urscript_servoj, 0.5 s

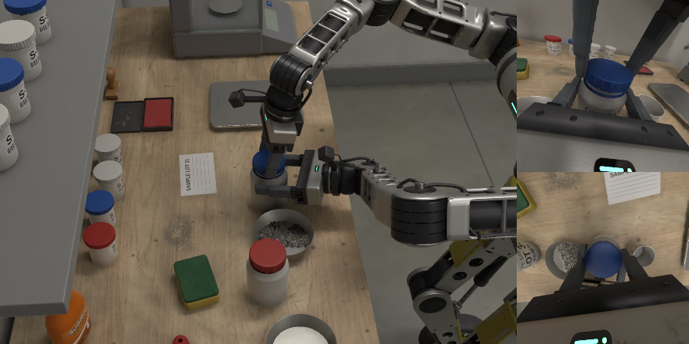R joints 107 14 -105 70 -80 79 -131, 559 -61 1022, 19 0 -98, 8 -100 2, 63. L joints 94 5 -124 97 -2 -73 -57, 563 -62 978, 95 -27 -14, -27 -96 0, 75. Torso joints 406. Camera 629 915 1959, -4 -71 -71, -100 6 -1
servoj([1.8688, 0.2521, -1.8365, 1.2254, -1.3897, 1.3862, -2.2816]) # right
rq_move(109) # right
servoj([1.6379, 0.0921, -2.1694, 1.6928, -0.0353, -1.2715, -0.9885]) # left
rq_move(81) # left
set_torso([0.406])

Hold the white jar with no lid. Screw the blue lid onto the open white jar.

servoj([1.8878, 0.1233, -1.9297, 1.0742, -1.3273, 1.4850, -1.4171]) # right
rq_move(134) # right
servoj([1.6368, 0.0913, -2.1688, 1.6882, -0.0282, -1.2708, -0.9892]) # left
rq_move(111) # left
